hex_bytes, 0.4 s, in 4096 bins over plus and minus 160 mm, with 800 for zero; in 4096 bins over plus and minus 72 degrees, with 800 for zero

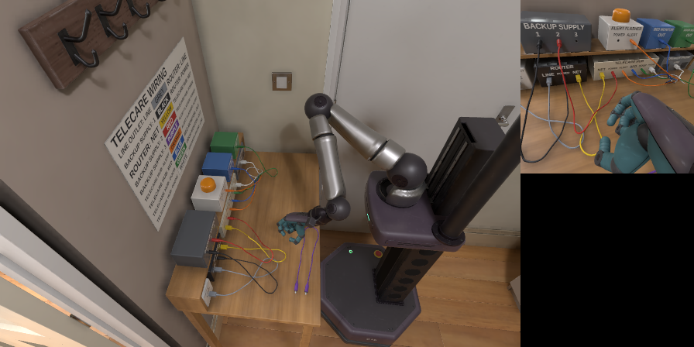R 37 933 539, -34 87 -34, -73 -1 69, 9, tips 18 30 106, 18 64 108, 6 44 74, -10 41 66, -21 39 59. Base. Camera 1845, -5 73 68, 100 6 0

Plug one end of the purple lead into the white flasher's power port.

8223C3B01916827614E76800800800800800800800800800800800800800800800800800800
